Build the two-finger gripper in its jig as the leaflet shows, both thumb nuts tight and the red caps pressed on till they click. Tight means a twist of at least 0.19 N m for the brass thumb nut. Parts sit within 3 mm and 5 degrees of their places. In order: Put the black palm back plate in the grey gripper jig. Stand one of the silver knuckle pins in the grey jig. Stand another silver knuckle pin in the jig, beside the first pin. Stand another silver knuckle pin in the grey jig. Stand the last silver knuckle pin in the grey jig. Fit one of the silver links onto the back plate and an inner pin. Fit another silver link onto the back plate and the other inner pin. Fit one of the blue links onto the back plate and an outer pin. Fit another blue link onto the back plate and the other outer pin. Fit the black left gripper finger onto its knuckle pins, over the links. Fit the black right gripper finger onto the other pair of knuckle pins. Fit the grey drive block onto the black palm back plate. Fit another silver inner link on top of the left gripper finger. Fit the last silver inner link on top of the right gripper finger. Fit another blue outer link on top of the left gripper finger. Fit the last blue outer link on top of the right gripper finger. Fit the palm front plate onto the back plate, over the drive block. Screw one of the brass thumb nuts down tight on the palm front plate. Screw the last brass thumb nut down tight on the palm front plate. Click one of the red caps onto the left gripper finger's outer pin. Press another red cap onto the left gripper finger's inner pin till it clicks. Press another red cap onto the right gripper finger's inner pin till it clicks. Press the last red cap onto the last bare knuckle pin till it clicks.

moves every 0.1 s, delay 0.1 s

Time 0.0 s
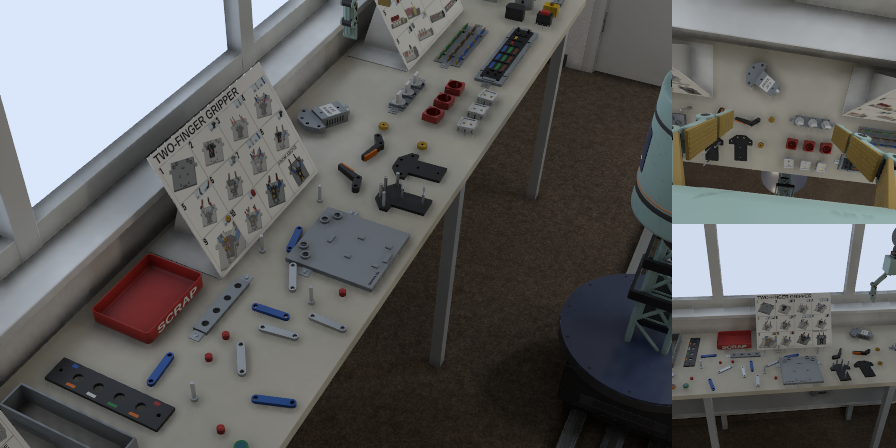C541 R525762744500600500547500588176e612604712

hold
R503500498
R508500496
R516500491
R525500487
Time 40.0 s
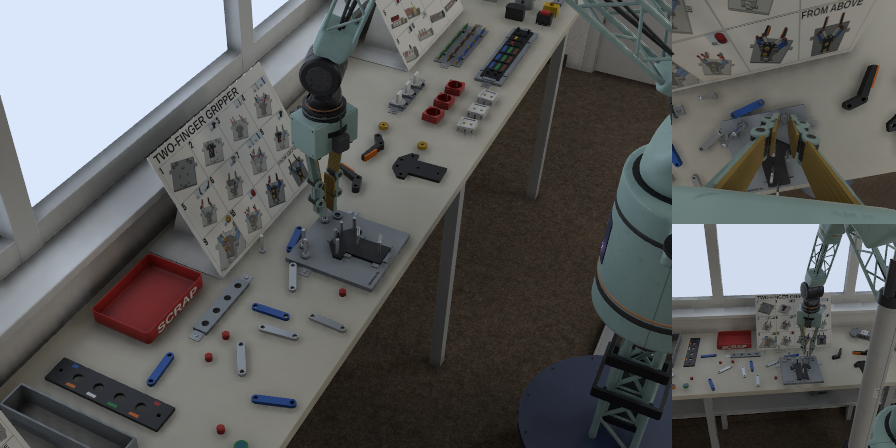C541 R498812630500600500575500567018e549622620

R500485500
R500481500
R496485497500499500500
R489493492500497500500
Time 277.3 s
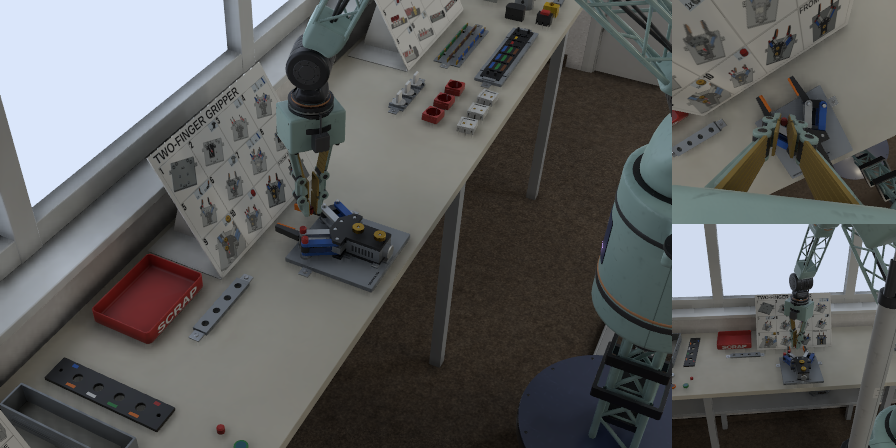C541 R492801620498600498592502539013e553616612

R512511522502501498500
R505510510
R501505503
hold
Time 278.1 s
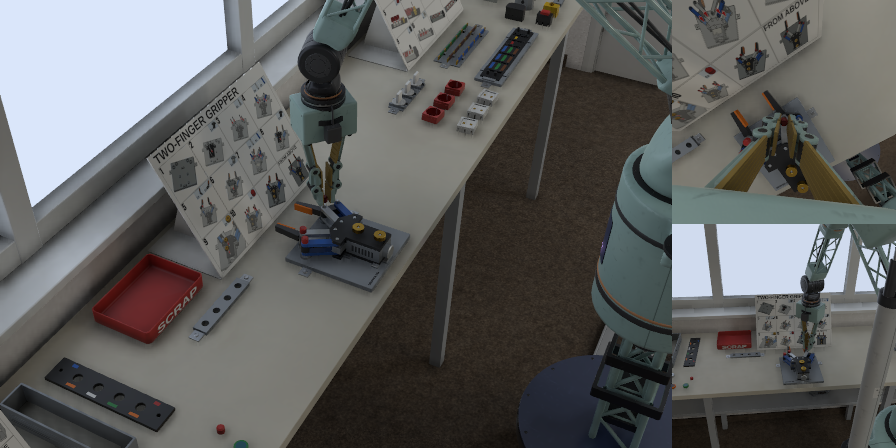C541 R498805630500600500593500537013e553617619

R500502500
R501504500
R501506500
R501506500
R500507500
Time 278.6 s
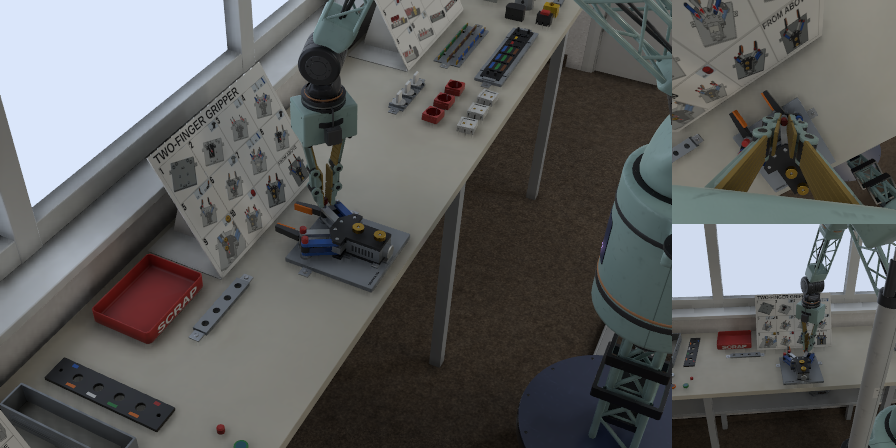C541 R498806630500600500593500537013e553618619

R500508500
R500509500500500501500
R500509500
R500507500
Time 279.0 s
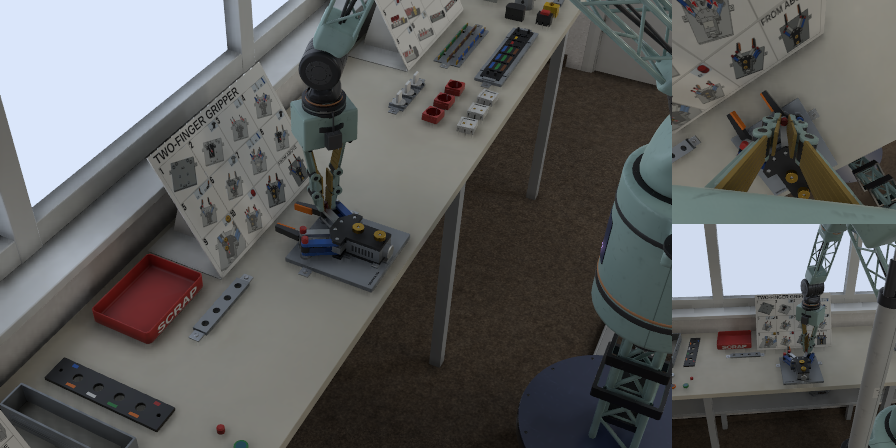C541 R498809630500600500593500537013e551620620

hold
R500506500
R500504500
R500501500
R500499500
R500498500
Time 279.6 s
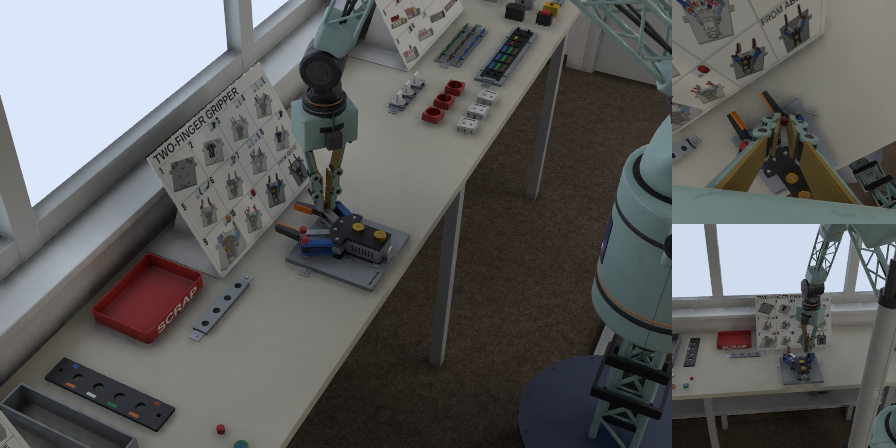C541 R498809630500600500593500537013e551619620

hold
R500498500
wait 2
R500499500
R500500500500500500510
hold
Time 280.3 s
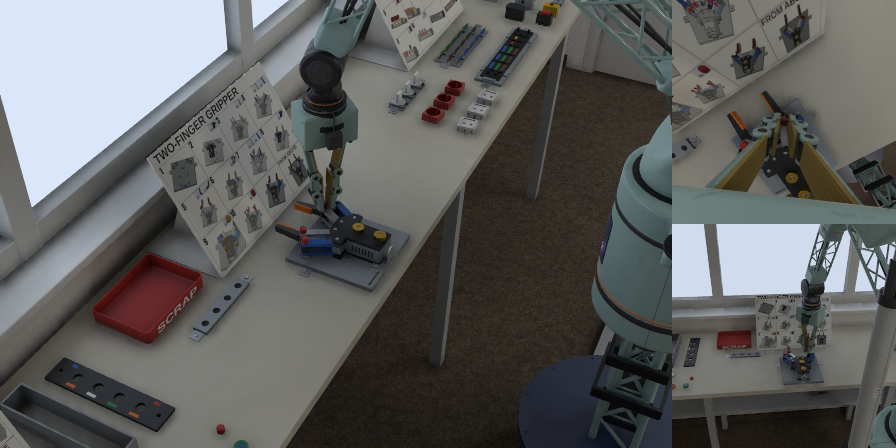C541 R498809630500600500593500537013e551619620

R500500500
hold
hold
hold
hold
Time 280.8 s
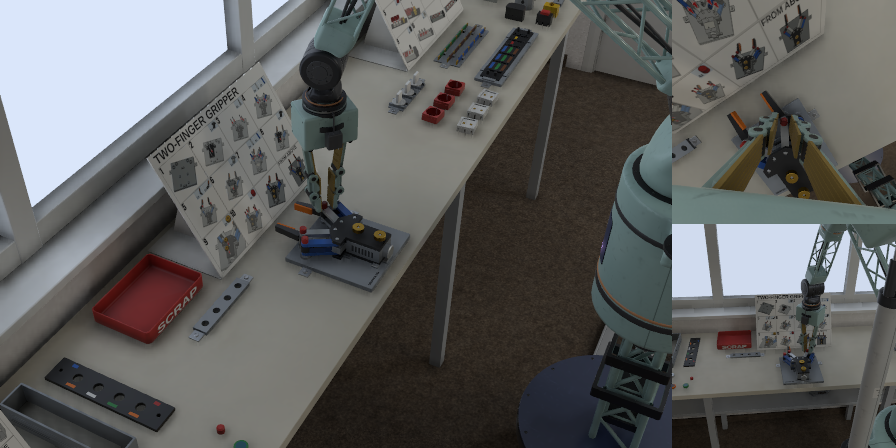C541 R498809630500600500593500537024e551619620

R500495500
R500489500
R500481499
R499479496
R496484487500498499500
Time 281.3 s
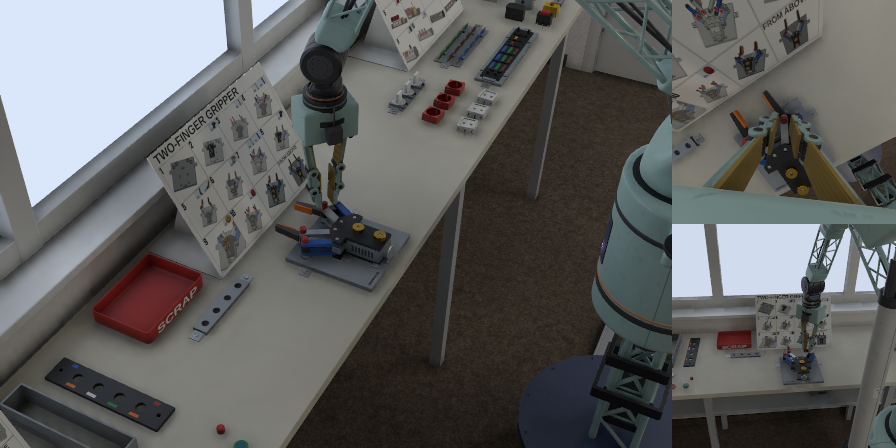C541 R498805630499600500593501537024e554616619

R492494475500496499509
R486504459500494499500
R483506446500493500500
R480506438500492500500
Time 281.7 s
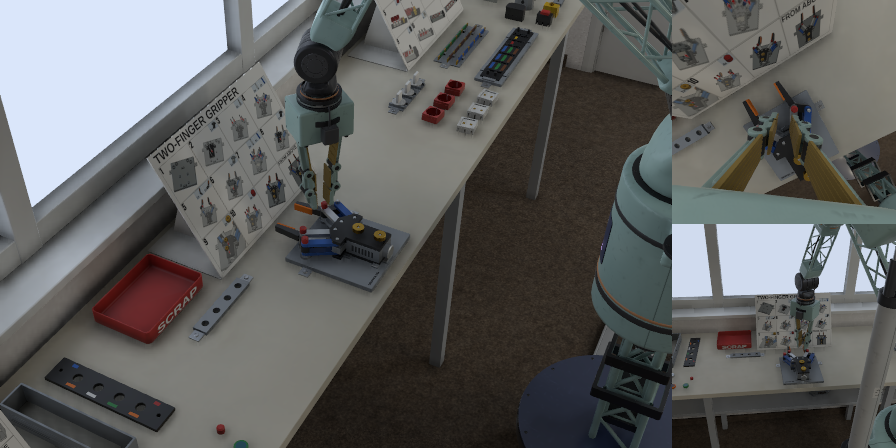C541 R495801621500600500591500542030e554615612

R480506435500491500500
R479506434499490501500
R479506433499490501500
R479506434498491501500
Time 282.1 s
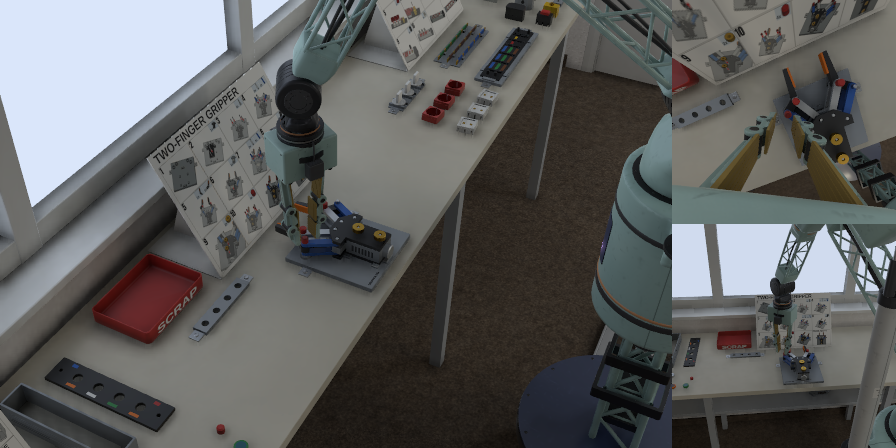C541 R486804595501600501585499553033e549619594

R479506433498491501500
R479506434498490501500
R479507433498490501500
R479506433498491501500
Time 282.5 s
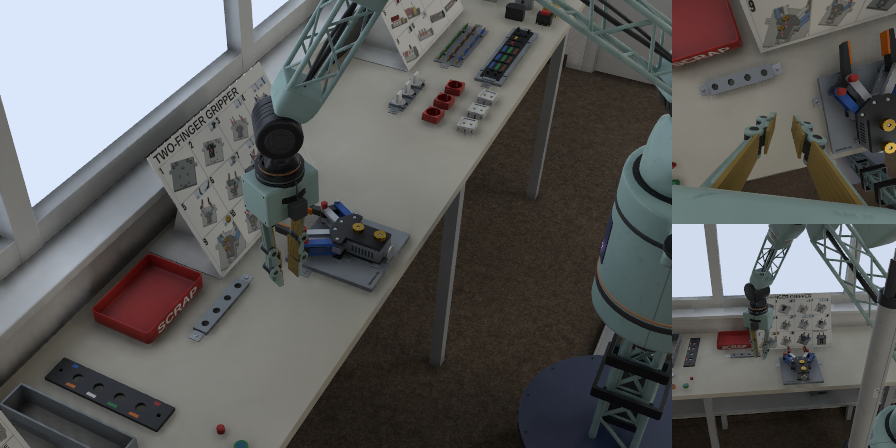C541 R477806568501600502577498564033e545626576

R479507434498491501500
R478506434498491501500
R479507434498490502500
R479507433498490502500
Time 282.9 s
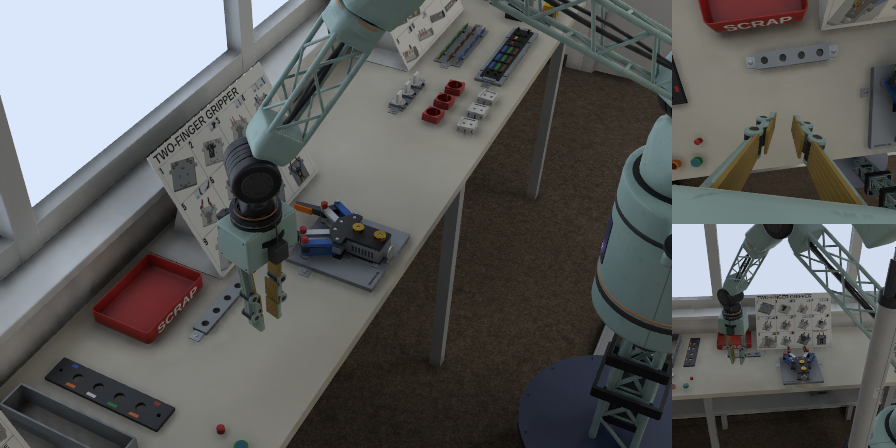C541 R468809541502600501568498573033e542635559

R479507434498491502500
R478507434498491501500
R479506436498491501500
R481506442498492502500
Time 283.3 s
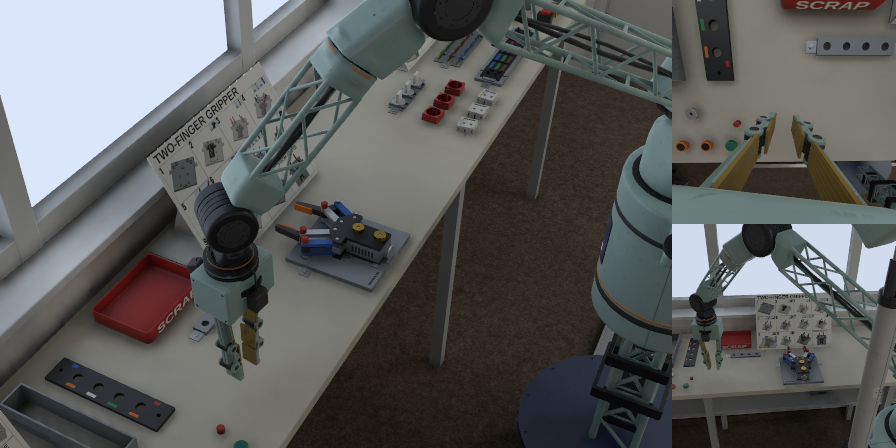C541 R460811513501600502558498582033e540647543

R484506451498493502500
R488505465498495502500
R491505478498497502500
R495503491498498502500
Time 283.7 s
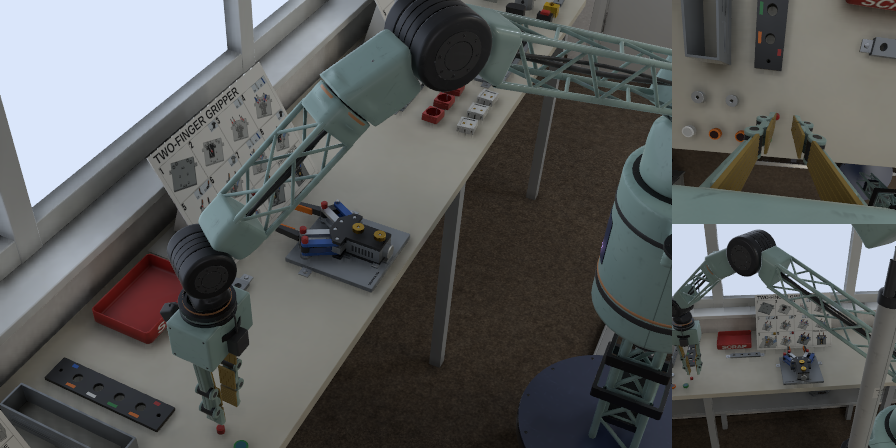C541 R453813493501600502549498587033e538659531

R498501497
R499499500
hold
hold
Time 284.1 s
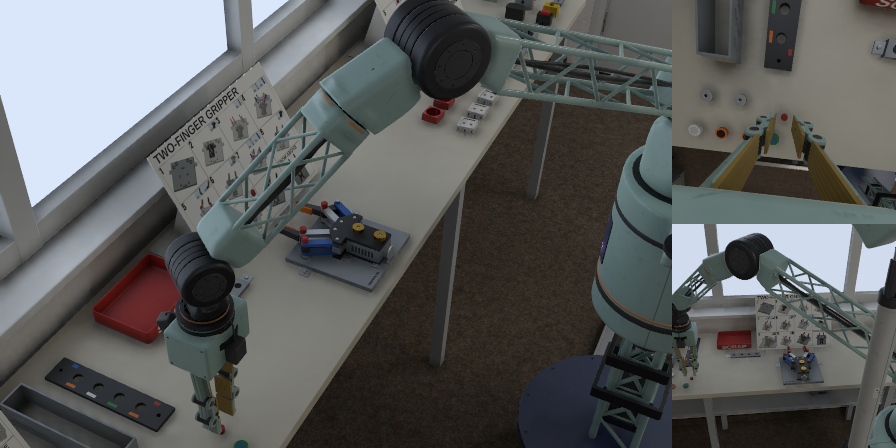C541 R452814490500600501548499588033e538660530

hold
hold
R500504501
R500508501
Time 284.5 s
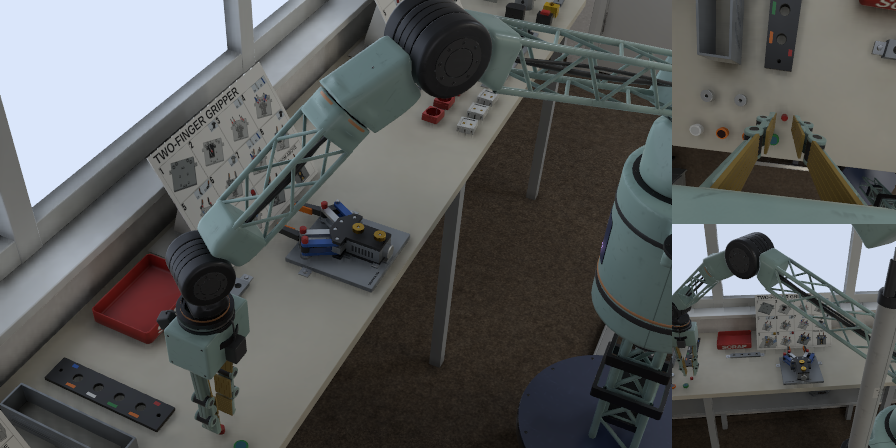C541 R452814490500600500548500588033e538659531

R500516501
R500519500
R500517500
R500511500
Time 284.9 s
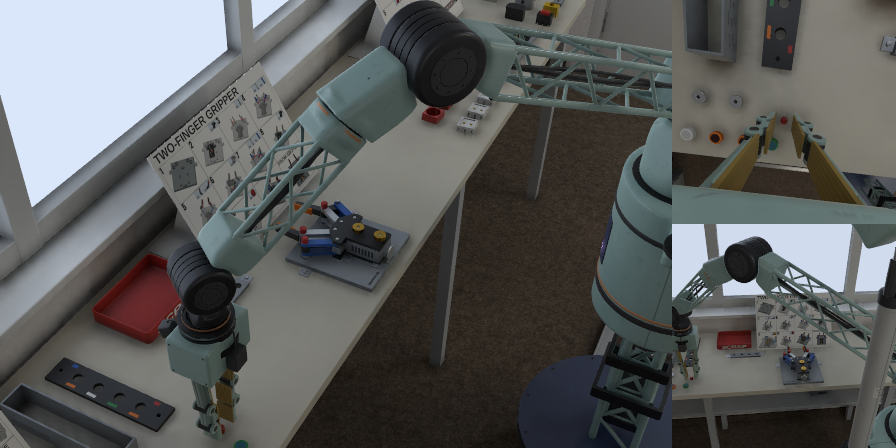C541 R452820491500600500548500588033e537663530

hold
R500501500
hold
R500500500500500500467
hold
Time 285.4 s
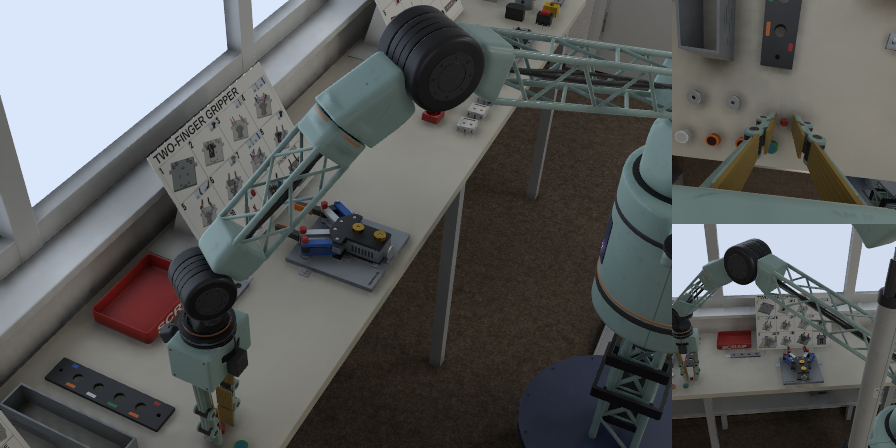C541 R452822491500600500548500588033e536665530

hold
hold
hold
hold
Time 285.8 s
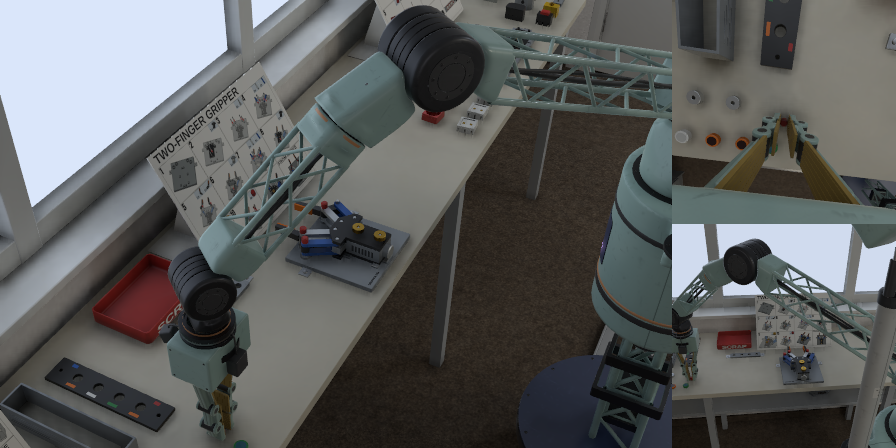C541 R452822491500600500548500588014e536665530

hold
hold
R500494500
R501487502
R503477507
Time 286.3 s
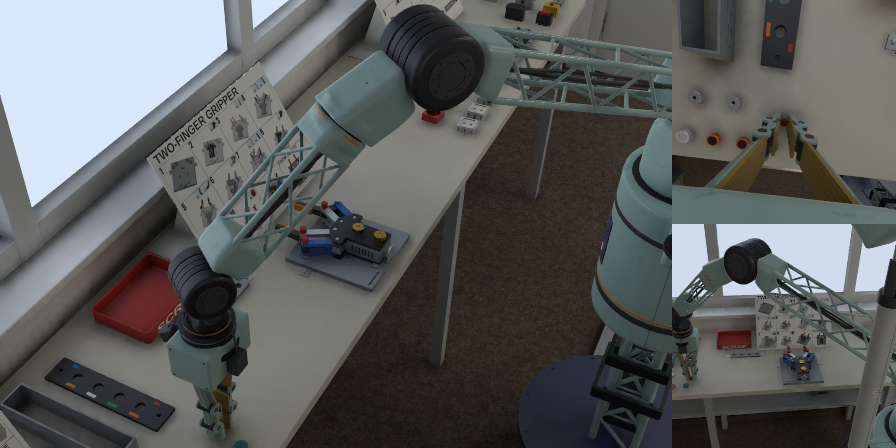C541 R452821491500600500548500588013e536664530

R506473515500499499500
R511478531500497499500
R516487546500495499500
R520494559500494499500
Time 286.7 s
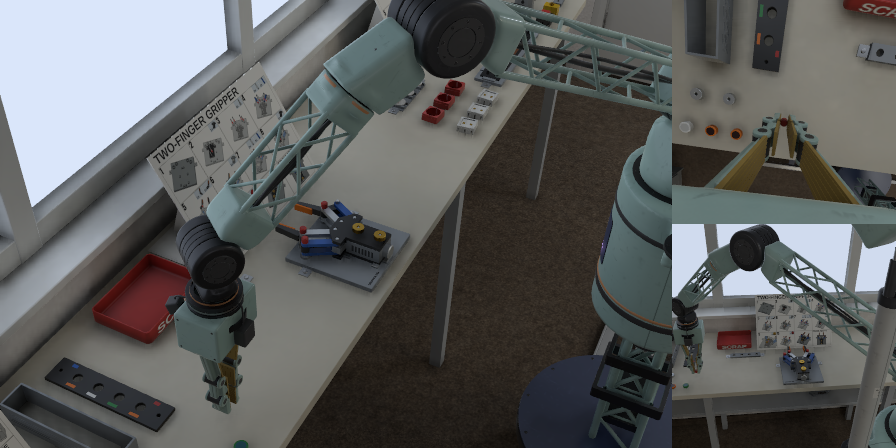C541 R455812499499600500545501589013e539654534

R523494566500493498500
R525494569501493498500
R525495569502493498500
R524495569502493498500
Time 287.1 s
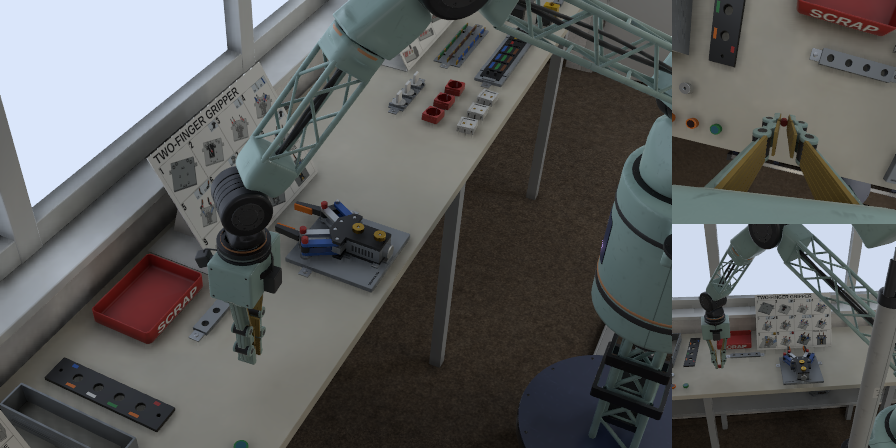C541 R465809526498600498536502593013e542639550

R524495569502493498500
R524495569502493498500
R524494569502493498500
R524495569502492498500
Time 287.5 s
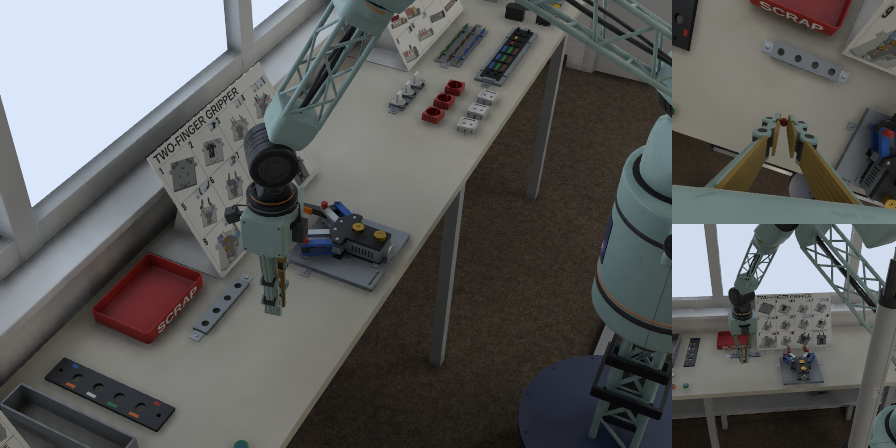C541 R476807554498600498526502596013e545628567

R525495570502492498500
R524495569502493499500
R524495569502493499500
R524495569502493499500
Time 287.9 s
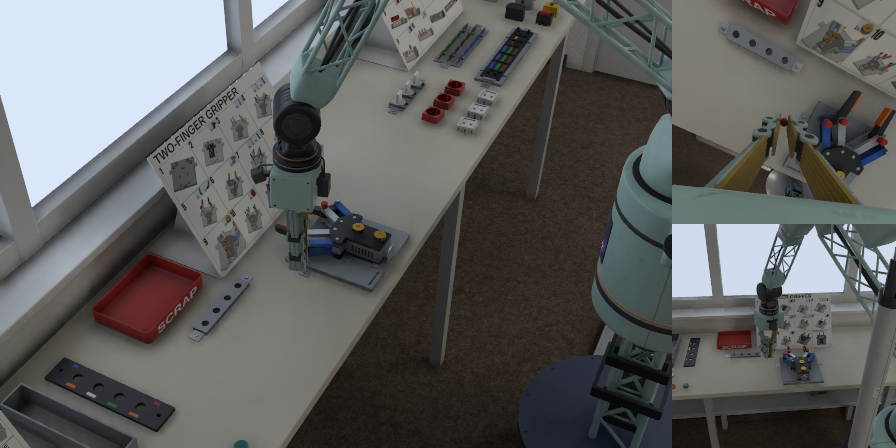C541 R486805582498600498516502599013e548620585

R525495570502493498500
R524495569502493498500
R523495569502493498500
R522497565502493499500
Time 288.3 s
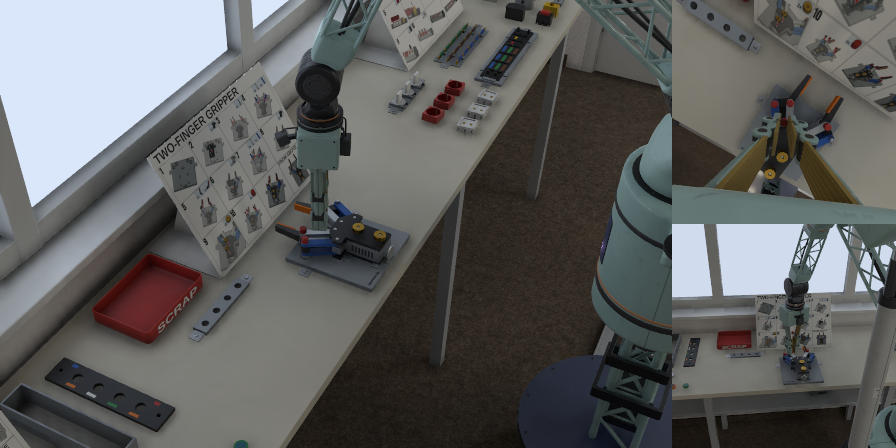C541 R497803611499600498505502600013e553615604

R520500558502494499500
R515505543502496499500
R509508529502497499500
R504508514
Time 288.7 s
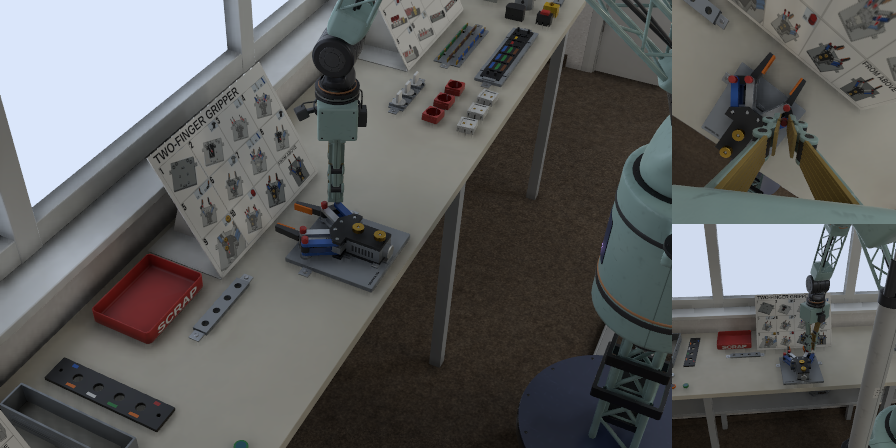C541 R504803632499600498498502600013e557613620

R501504505
R500501501
hold
hold
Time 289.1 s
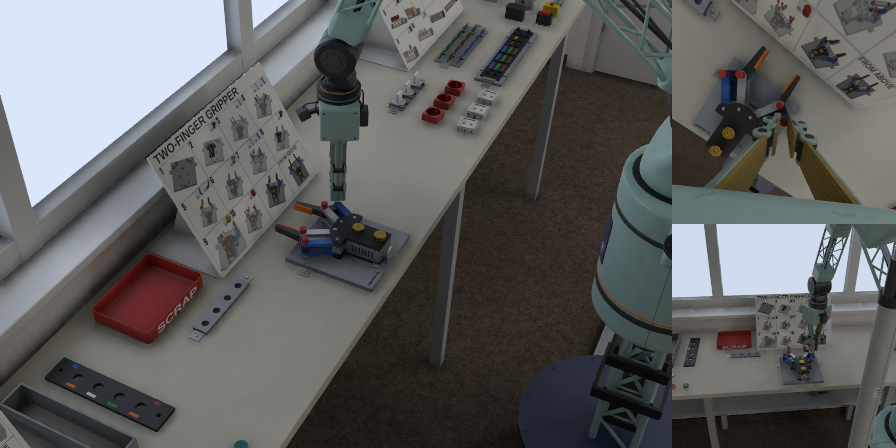C541 R505805634500600500497500600013e556614622

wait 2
R500502500
R500504500
R500506500
R500506500
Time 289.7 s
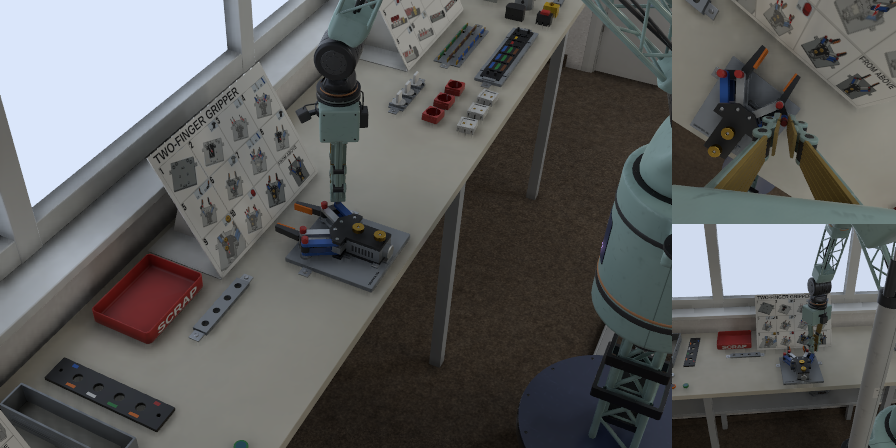C541 R505806634500600500497500600013e556615622

R500506500
R500507500
R500508500
R500509500
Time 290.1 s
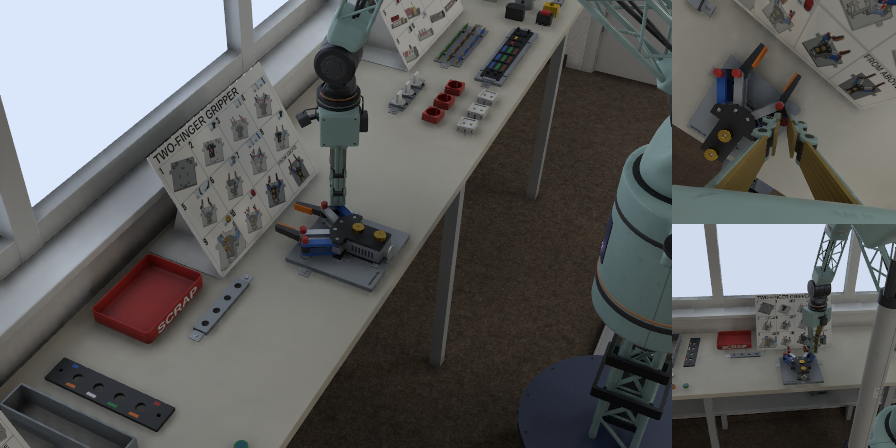C541 R505809634500600500497500600013e554617623

hold
R501507500
R501506500
R501504500
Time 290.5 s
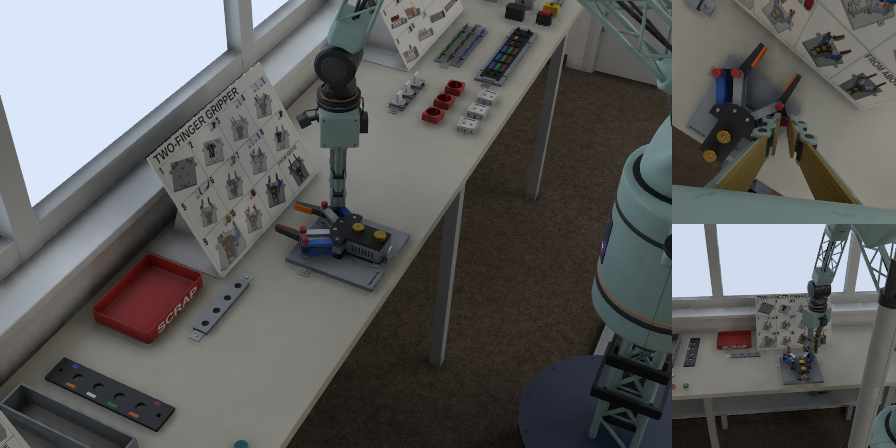C541 R505809634500600500497500600013e554617623

R501501500
R501498500
hold
R500498500
hold
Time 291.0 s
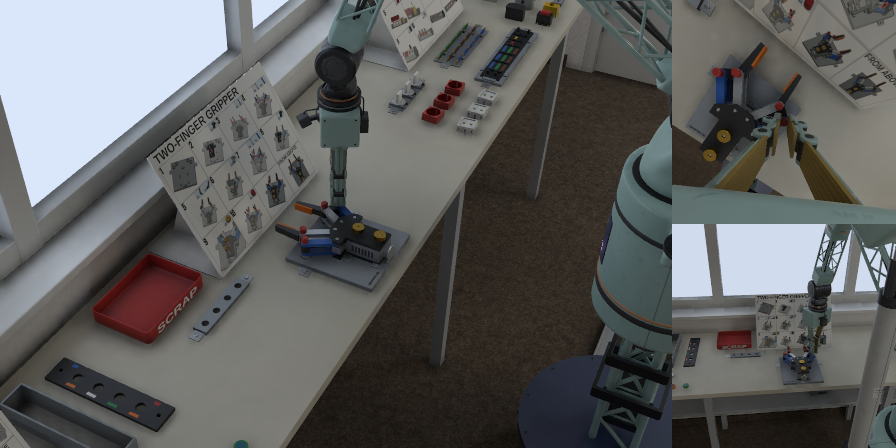C541 R505809634500600500497500600013e554617623

hold
R500499500
R500500500500500500510
R500500500500500500509
R500500500
hold
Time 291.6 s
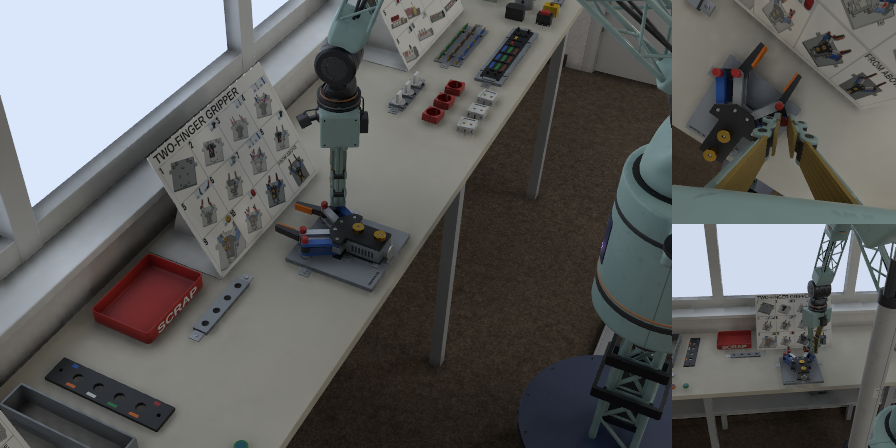C541 R505809634500600500497500600017e554617623

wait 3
R500499500
R500496500
R500486500
R500475500500500500540
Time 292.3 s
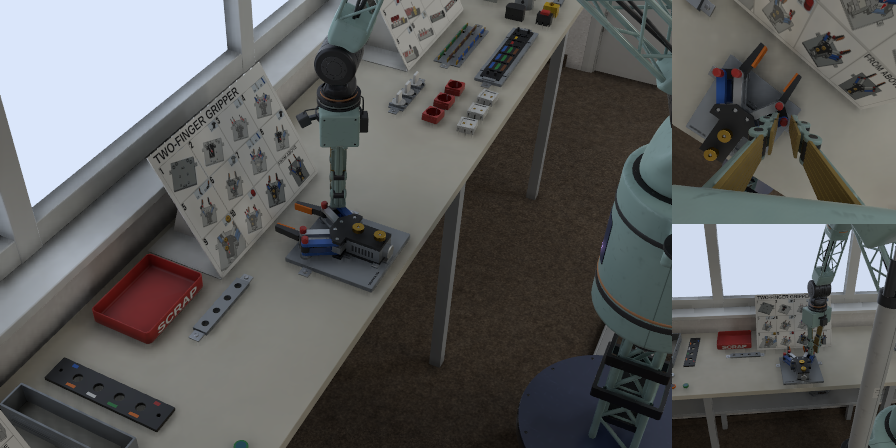C541 R505808634500600500497500600023e554617623

R501468497500500500540
R501467493500500499540
R503466483500500499540
R504464473500500499540
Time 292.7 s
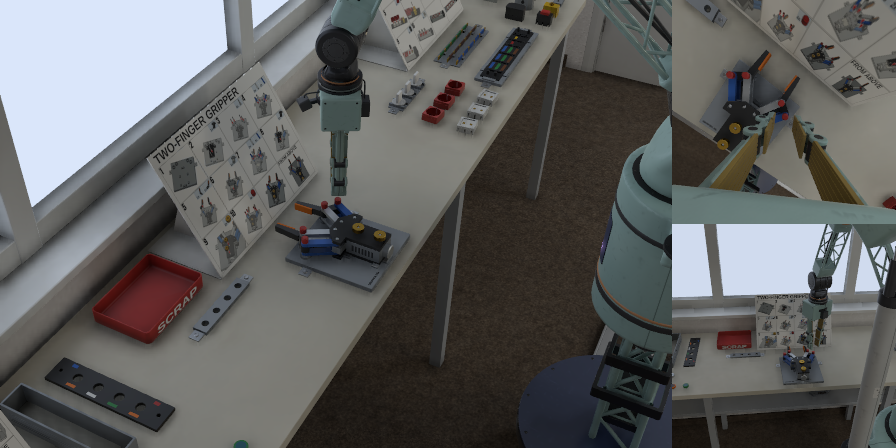C541 R506797633499600500497500600043e561609620

R506463465500500499540
R506462462500500499540
R505465465499500499540
R505471471499500499530
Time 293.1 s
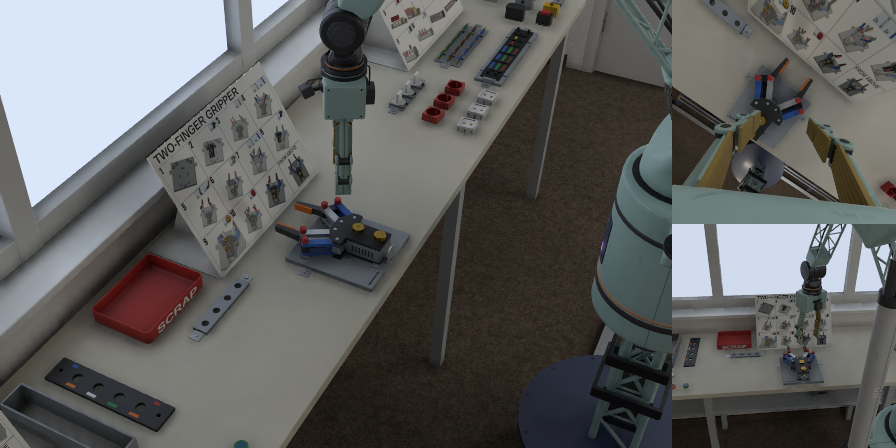C541 R507781620499600501497499600100e572598610

R502482481
R502491490
hold
R500500500
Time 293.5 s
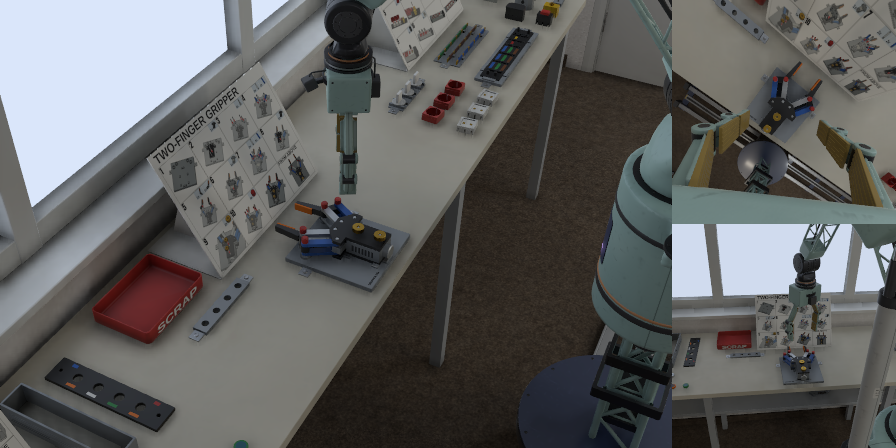C541 R509773611499600501497499600130e578592604

hold
hold
hold
hold
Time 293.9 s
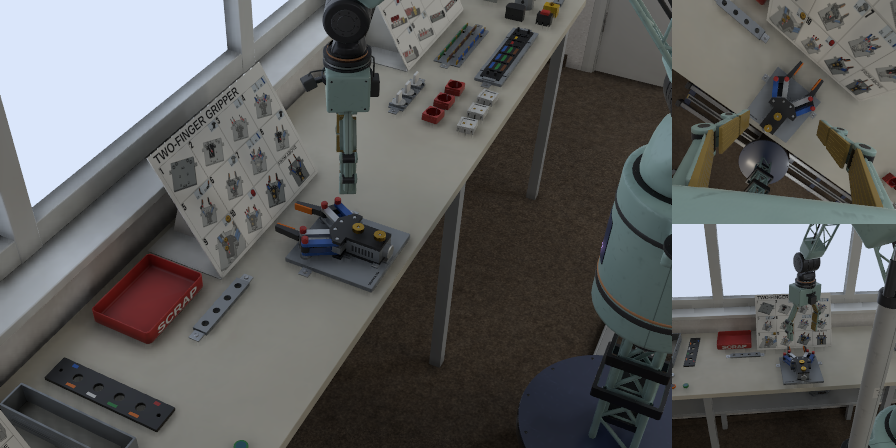C541 R509773611500600500497500600130e578592604

hold
hold
hold
hold
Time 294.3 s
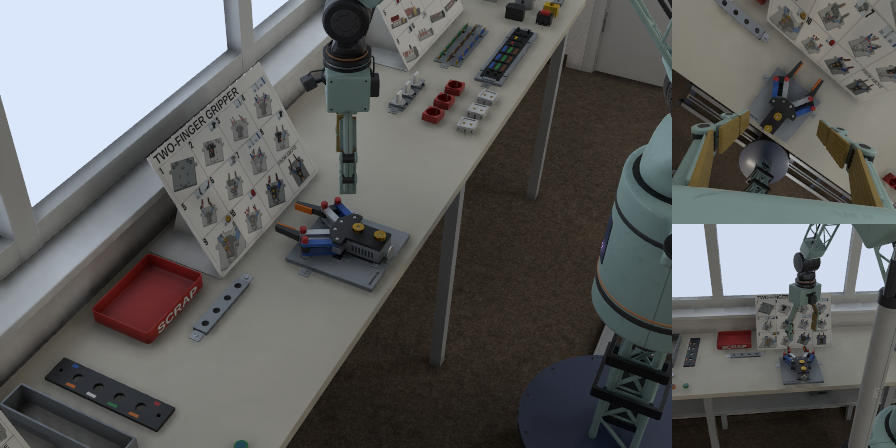C541 R509773611500600500497500600130e578592604

hold
hold
hold
hold
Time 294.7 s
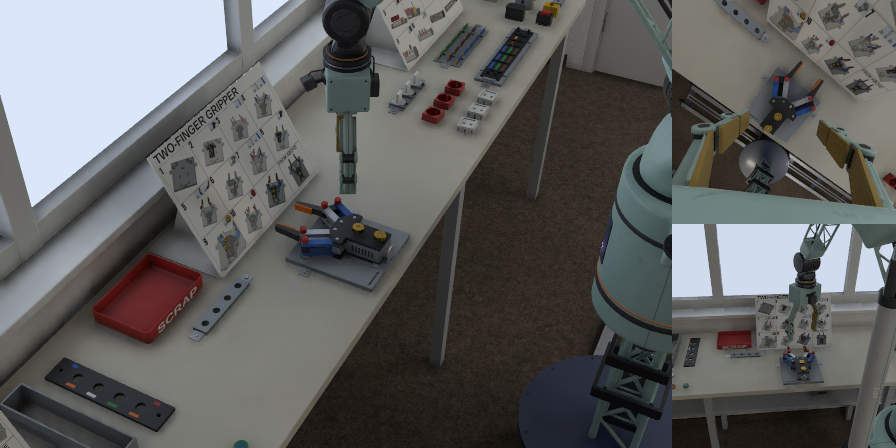C541 R509773611500600500497500600130e578592604

done
